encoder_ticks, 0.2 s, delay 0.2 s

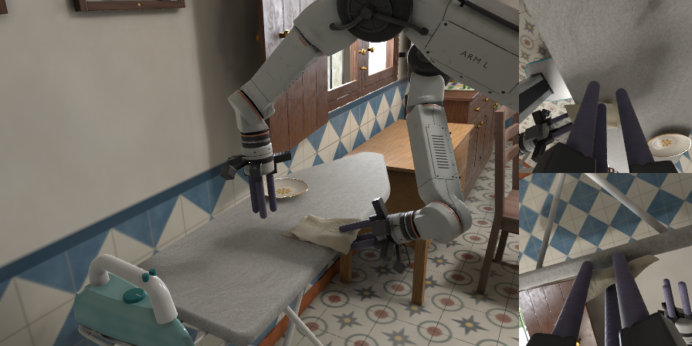R joints 99 -6 43 114 -117 -111 151, 550 57 881, 91 0 -42, -21 87 -45, 37. L joints 127 13 21 78 -9 -69 -51, 692 205 992, -6 0 -100, 100 0 -6, 31. Torso joints 780. Camera 157 949 1411, 55 -76 -34, -82 -57 -7
3179,1983,2542,3349,712,781,3763,37,3492,2192,2289,2934,1941,1258,1470,31,780

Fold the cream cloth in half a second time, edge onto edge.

3133,1967,2524,3333,721,642,3848,66,3438,2128,2316,2889,1986,1228,1512,31,776
